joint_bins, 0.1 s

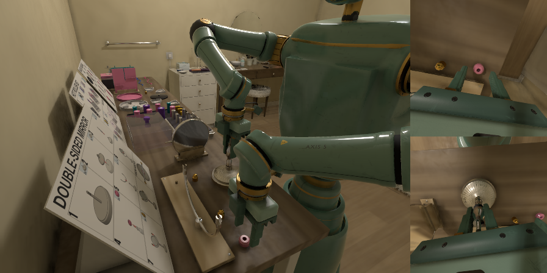R joints 113 20 -119 116 -109 74 -118, 393 -66 106, 0 0 -100, -17 98 0, 23. L joints 95 35 -109 99 107 -82 89, 484 165 43, -1 0 -100, 0 100 0, 50. Torso joints 287. Camera 721 429 459, -39 -80 -45, -90 43 2

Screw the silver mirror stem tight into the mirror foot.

125 130 132 129 124 133 168 0 128 128 128 128 128 128 128 117 128
